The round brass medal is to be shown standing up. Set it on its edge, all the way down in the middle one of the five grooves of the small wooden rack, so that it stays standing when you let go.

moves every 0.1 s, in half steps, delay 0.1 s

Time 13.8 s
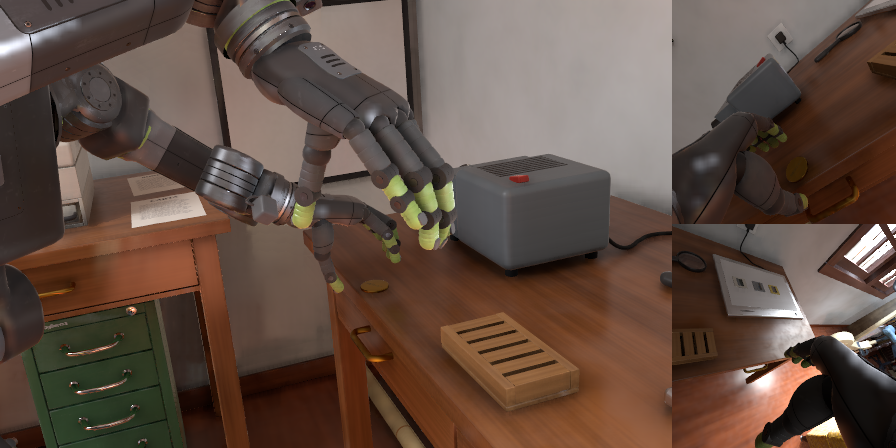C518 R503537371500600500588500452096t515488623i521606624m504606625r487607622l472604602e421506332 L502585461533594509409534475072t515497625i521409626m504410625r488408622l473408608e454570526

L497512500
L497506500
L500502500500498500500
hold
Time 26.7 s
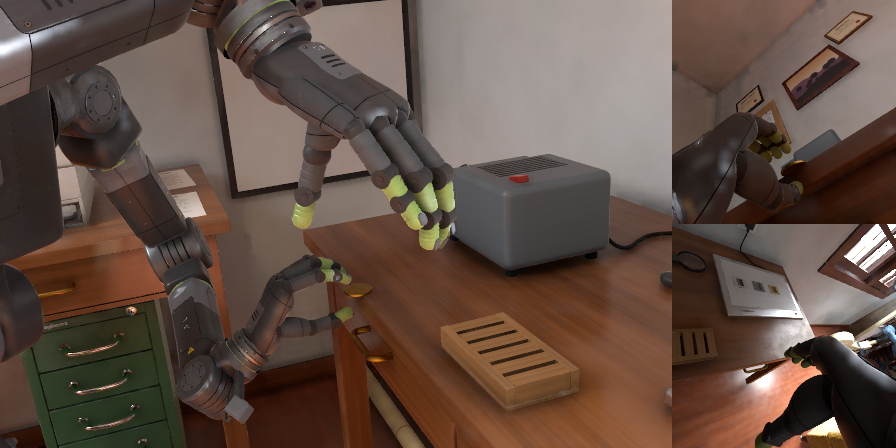C518 R503537371500600500588500452096t515488623i521606624m504606625r487607622l472604602e421506333 L494592459596500528500600500035t515481625i521432625m504431626r488430622l473433609e424591516

Lt500489500i500504500m500505500r500505500
Lt500495498i500503499m500503499
Lt500498499i500502500m500502500r500502500
Lt500496499m500501500r500501500
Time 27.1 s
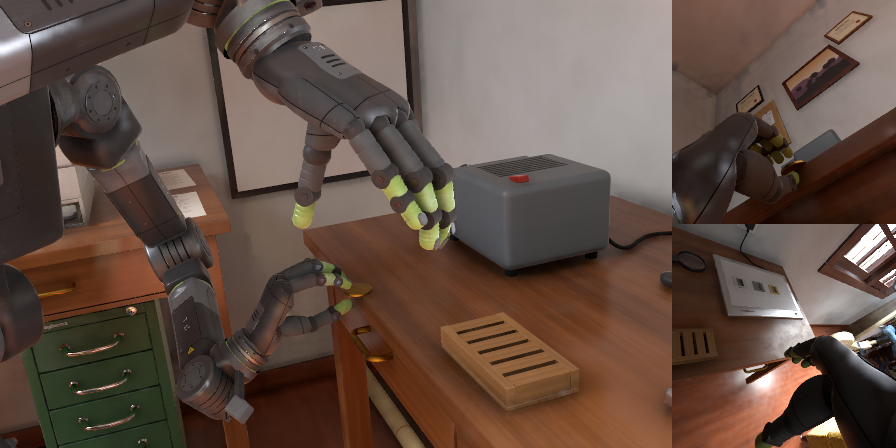C518 R503537371500600500588500452096t515488623i521606624m504606625r487607622l472604602e421506333 L494592459596500528500600500018t515470624i521438625m504437625r488436622l472435609e424591516

Lt500489498i500504499m500502499r500501500
Lt500500501i500500501m500501500
Lt500501500i500501500m500501500
Lt500504502i500498501m500499501
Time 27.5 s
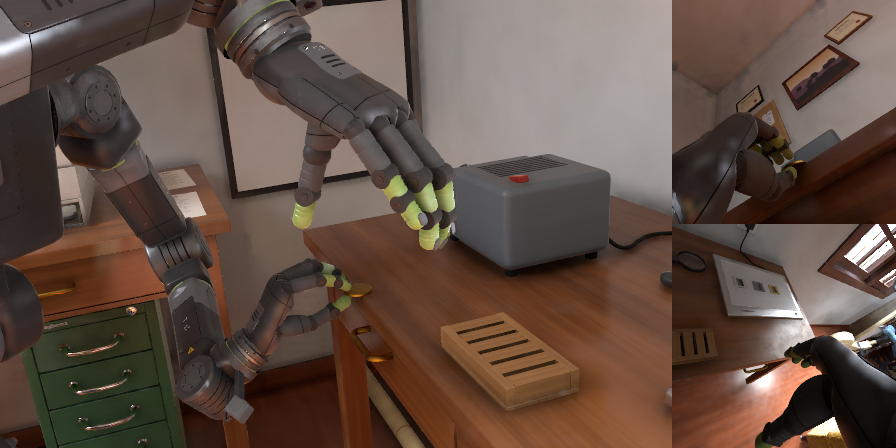C518 R503537371500600500588500452096t515488623i521606624m504606625r487607622l472604602e421506333 L494592459596500528500600500012t515466624i521439625m504438625r488437622l472435609e424591516

L500498500t500501501i500499500
L501498501
L501498504
L500498503
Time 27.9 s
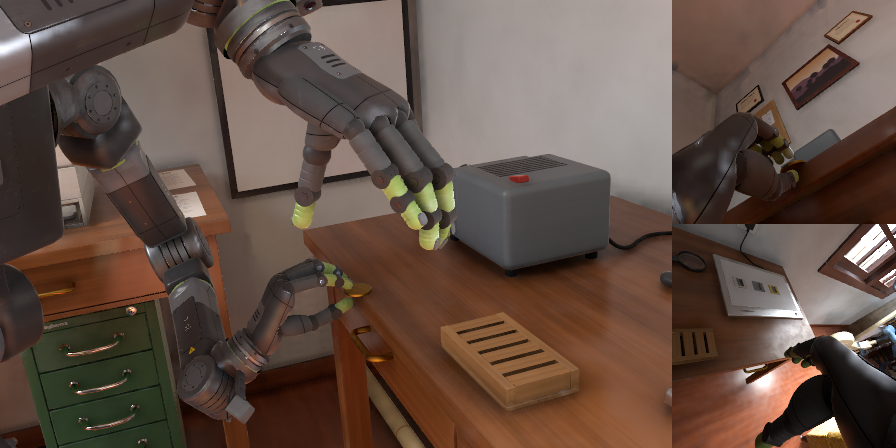C518 R503537371500600500588500452096t515488623i521606624m504606625r487607622l472604602e421506333 L494592459596500528500600500015t515468625i521438626m504438626r488437622l472435609e425591516

L501498501
hold
L500498500
hold
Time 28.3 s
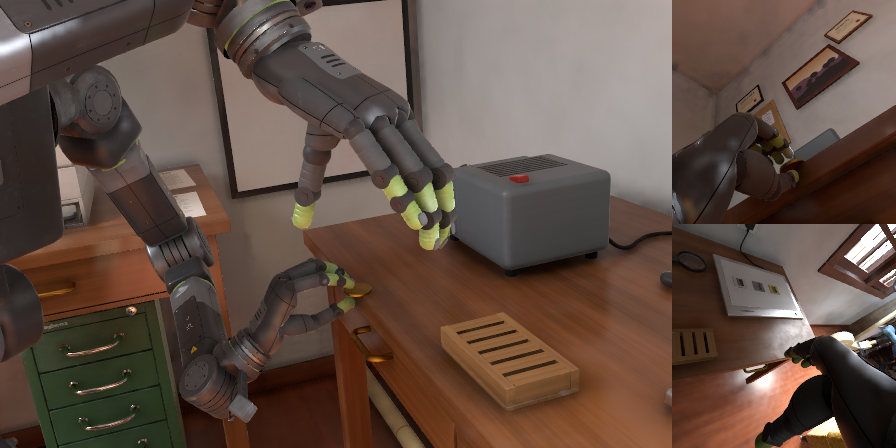C518 R503537371500600500588500452096t515488623i521606624m504606625r487607622l472604602e421506333 L495592460596500528500600501015t515468625i521438626m504438626r488437622l472435609e425591516

L500496500
hold
hold
L497498500
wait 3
Lt500494500i500506500m500506500r500505500l500505500
hold
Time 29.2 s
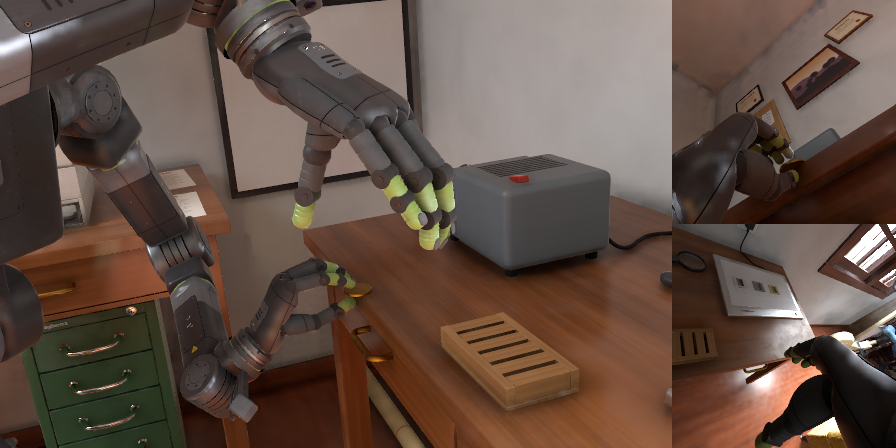C518 R503537371500600500588500452096t515488623i521606624m504606625r487607622l472604602e421506333 L495592460596500528500600500015t515468625i521438626m504438626r488438622l472436609e425590516

Lt500494500i500506500m500506500r500505500l500505500
Lt500494500i500506500m500506500r500505500l500505500
Lt500494500i500506500m500506500r500505500l500505500
Lt500493497i500504498m500502498r500507500l500507500
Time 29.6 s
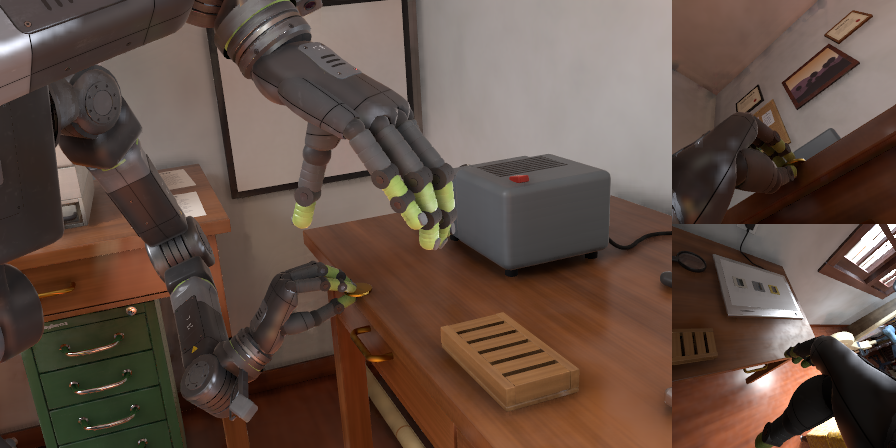C518 R503537371500600500588500452096t515488623i521606624m504606625r487607622l472604602e421506333 L495592460596500528500600501001t515462625i521445626m504445626r488445622l472443609e425590516

Lt501485493i499507496m500503497
Lt502479490i499510495m500504496
Lt502481492
Li499512495m501507497
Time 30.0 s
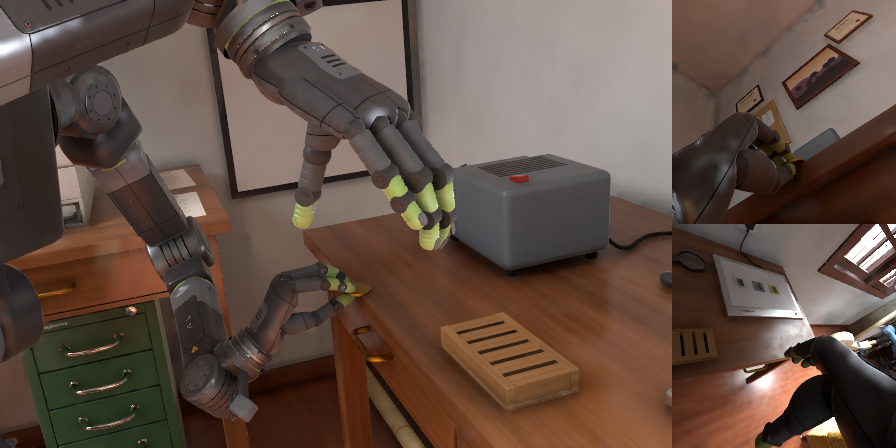C518 R503537371500600500588500452096t515488623i521606624m504606625r487607622l472604602e421506333 L495592460596500528500600501000t515459624i521445626m504445625r488450622l472449609e425590516

hold
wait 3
L497496500
L497494500
L499490499
